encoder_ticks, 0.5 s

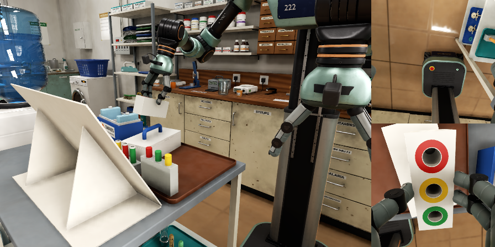R joints -6 42 116 31 -91 112, 447 -410 1055, 27 -13 -95, -11 -99 11, 38, tips 0 -28 145, 12 28 147, -12 28 146. L joints 42 -12 57 -9 -99 97, 618 131 1038, 0 0 -100, 0 -100 0, 126, tips 0 75 145, 12 -74 147, -12 -74 147. Torso joints 915. Base. Camera 1034 164 1201, -77 -57 -28, -60 80 0
1985,2529,3370,2405,1015,3320,38,0,-28,145,12,28,147,-12,28,146,2525,1913,2696,1946,917,3146,126,0,75,145,12,-74,147,-12,-74,147,915,0,0,2048

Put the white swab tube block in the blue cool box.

1837,2906,3224,2791,1337,2886,23,0,-5,137,12,10,141,-12,10,141,2526,1915,2695,1948,918,3146,126,0,75,145,12,-74,147,-12,-74,147,915,0,0,2048
